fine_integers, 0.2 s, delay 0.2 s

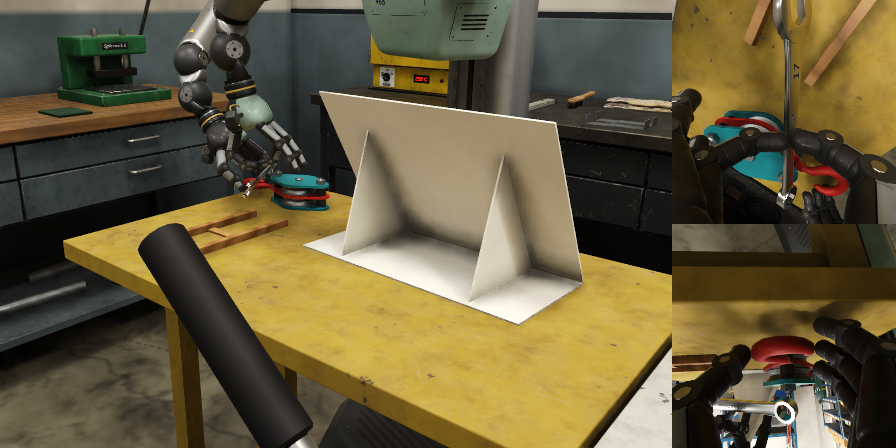R 380 -184 893, -33 60 -73, -88 -48 0, 57, tips 0 -39 145, 23 34 147, 0 36 147, -23 34 147. L 408 -47 951, -18 15 -97, 72 -65 -24, 0, tips 0 14 129, 23 -77 145, 0 -4 126, -23 -78 145. Base. Camera 864 1139 1263, -44 -84 -32, -89 46 0
37992,-18434,89311,-22494,13443,8888,5710,0,-3927,14540,2303,3380,14673,0,3553,14697,-2303,3403,14675,40848,-4655,95081,-26673,-11906,1515,30,0,1425,12855,2303,-7703,14475,0,-376,12572,-2303,-7816,14523,0,0,0

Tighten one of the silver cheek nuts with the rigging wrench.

37981,-18417,89317,-22491,13443,8890,3703,0,-3162,14545,2303,2605,14678,0,2903,14701,-2303,2629,14679,40824,-4649,95117,-26675,-11903,1547,0,0,1004,12837,2303,-10303,12875,0,-363,13042,-2303,-10216,12923,4,0,1
